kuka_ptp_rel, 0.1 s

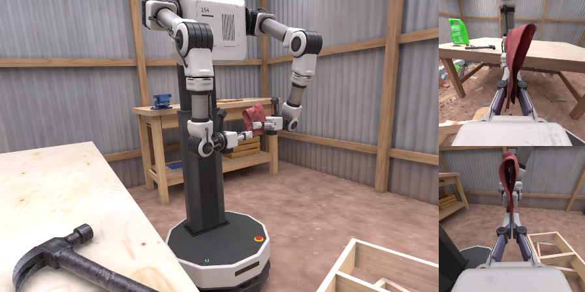R joints 70 1 77 -101 89 171, 371 -43 859, -18 98 0, 98 18 4, 2. L joints 71 -6 93 105 -97 -23, 361 -6 888, 18 -98 6, -98 -18 0, 2. Torso joints 817. Camera 1146 -615 1035, -84 49 -22, 51 86 -6

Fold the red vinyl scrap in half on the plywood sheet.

R: GRIP(0.0)
L: PTP_REL {A1 0.50, A2 0.19, A3 0.82, A4 0.08, A5 0.42, A6 -0.51}
L: GRIP(7.5)
